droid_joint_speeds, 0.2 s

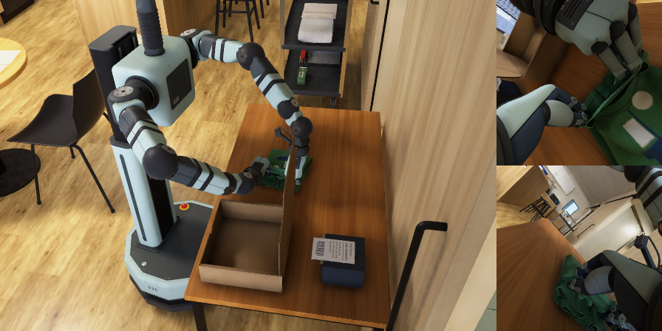R joints 94 44 47 100 -12 -31 -109, 442 -56 835, 0 52 -86, 2 86 52, 0, tips 12 32 105, 19 42 105, 2 41 107, -11 38 103. L joints 106 -18 26 50 10 -49 -75, 555 -55 835, -1 37 -93, -1 93 37, 0, tips 11 -34 106, 19 -41 105, 4 -44 106, -10 -38 102. Torso joints 692. Base. Camera 882 -1146 1869, -31 69 -65, 92 38 -4

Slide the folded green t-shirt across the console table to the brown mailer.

[0.00, 0.00, 0.00, -0.01, 0.00, -0.01, 0.00, 1.00, 0.000, 0.000, 0.000, 0.000, 0.000, 0.000, 0.000, 0.000, 0.000, 0.000, 0.000, 0.000, 0.02, 0.01, 0.02, 0.04, -0.01, 0.05, 0.01, 1.00, 0.000, 0.000, 0.000, 0.000, 0.000, 0.000, 0.000, 0.000, 0.000, 0.000, 0.000, 0.000, 0.000, 0.000, 0.000, 0.00]
